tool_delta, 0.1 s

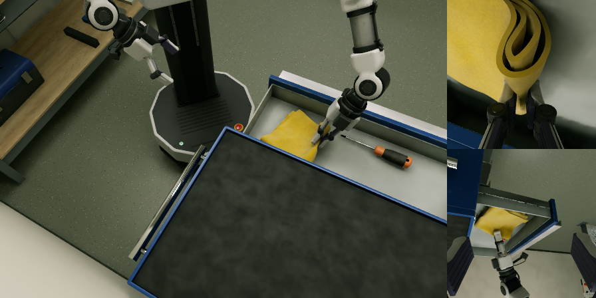R -168 685 625, 59 81 -4, 6 0 100, 95. L 226 856 490, -43 88 -20, 84 31 -45, 9. Camera 1766, -5 88 48, 100 5 0

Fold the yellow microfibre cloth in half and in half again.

R500500500 L502536504501500500496
